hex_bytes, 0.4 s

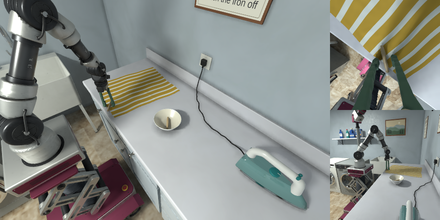R -362 683 720, 0 100 1, 100 0 3, 37. Camera 707, 0 71 70, 100 0 0

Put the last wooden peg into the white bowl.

7FC7FF80E8077FB803C55
